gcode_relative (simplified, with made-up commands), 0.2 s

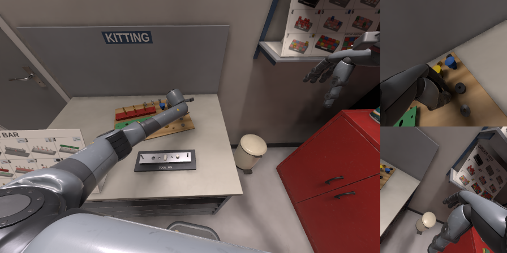R 521 -295 1266, 0 0 -100, 100 0 0, 96, tips 17 -13 122, 29 106 123, 6 107 125, -18 107 121. L 735 216 890, 0 0 -100, -85 -53 0, 8, tips 17 -34 123, 25 -59 124, 6 -58 125, -13 -40 60. Base. Head 10 50. Camera 126 13 1500, 63 11 -77, 17 -98 0

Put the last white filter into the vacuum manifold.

T2 G91 G1 X0.1 Y0.0 Z3.8 A0.0 B0.0 C0.0 S0.0
T2 M100 (thumb) 0.0 -1.0 0.4
T2 M100 (index) 0.1 1.2 -0.6
T2 M100 (ring) 0.0 0.0 -1.0
